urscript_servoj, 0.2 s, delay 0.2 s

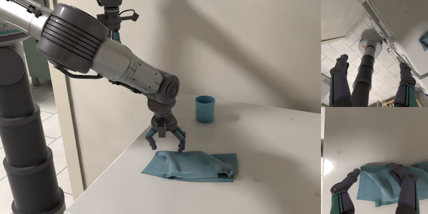R joints 74 65 68 94 86 42 -122, 321 -283 25, 14 19 -97, 88 -48 3, 49, tips 0 -30 96, 8 30 97, -8 30 97. L joints 106 1 74 97 105 73 2, 271 -52 195, 0 0 -100, 0 -100 0, 83, tips 0 50 96, 8 -49 97, -8 -49 97. Torso joints 436. Camera 83 -926 456, 30 85 -43, 94 -35 -4
servoj([1.2927, 1.1404, 1.1903, 1.6443, 1.4928, 0.7335, -2.1308]) # right
rq_move(105) # right
set_thumb([0.000, -0.030, 0.096]) # right
set_index([0.008, 0.030, 0.097]) # right
set_middle([-0.008, 0.030, 0.097]) # right
servoj([1.8484, 0.0099, 1.2879, 1.6912, 1.8245, 1.2698, 0.0336]) # left
rq_move(0) # left
set_thumb([0.000, 0.050, 0.096]) # left
set_index([0.008, -0.049, 0.097]) # left
set_middle([-0.008, -0.049, 0.097]) # left
set_torso([0.436])

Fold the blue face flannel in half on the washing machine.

servoj([1.3907, 1.2531, 1.1688, 1.7089, 1.4794, 0.9067, -2.1663]) # right
rq_move(151) # right
set_thumb([0.000, -0.020, 0.095]) # right
set_index([0.008, 0.021, 0.097]) # right
set_middle([-0.008, 0.021, 0.097]) # right
